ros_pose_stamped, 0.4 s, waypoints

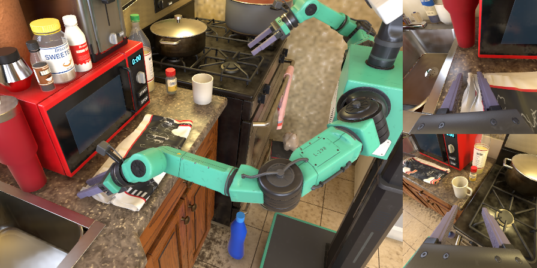R 440 -214 188, 69 34 -64, 44 -90 0, 59. L 689 481 19, 81 14 -57, 17 -99 -1, 34. Camera 202 842 622, 31 -72 -62, -92 -39 0
right_pose: {position: {x: 0.4404, y: -0.2140, z: 0.1881}, orientation: {x: -0.883, y: -0.206, z: -0.412, w: 0.096}}
right_gripper: {position: 0.0590}
left_pose: {position: {x: 0.6893, y: 0.4807, z: 0.0193}, orientation: {x: -0.883, y: -0.074, z: -0.462, w: 0.042}}
left_gripper: {position: 0.0345}

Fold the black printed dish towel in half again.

right_pose: {position: {x: 0.4401, y: -0.2145, z: 0.1877}, orientation: {x: -0.882, y: -0.207, z: -0.412, w: 0.099}}
left_pose: {position: {x: 0.6908, y: 0.4709, z: 0.0187}, orientation: {x: -0.884, y: -0.076, z: -0.460, w: 0.043}}
left_gripper: {position: 0.0097}
